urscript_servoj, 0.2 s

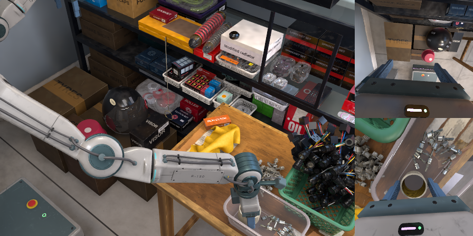R joints 28 52 31 44 -68 6, 476 -841 24, 11 -12 -99, -76 -65 0, 72. L joints 48 0 68 0 -116 0, 725 239 206, 0 0 -100, 0 -100 0, 110. Torso joints 757. Camera -96 -1052 977, 55 46 -70, 64 -77 -1
servoj([0.4966, 0.9076, 0.5453, 0.7756, -1.1848, 0.1105]) # right
rq_move(88) # right
servoj([0.8400, 0.0009, 1.1816, 0.0001, -2.0185, -0.0012]) # left
rq_move(0) # left
set_torso([0.757])

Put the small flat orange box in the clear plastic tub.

servoj([0.4506, 0.9389, 0.6409, 0.8068, -1.2361, 0.1579]) # right
servoj([0.8393, 0.0010, 1.1836, 0.0003, -2.0194, -0.0012]) # left
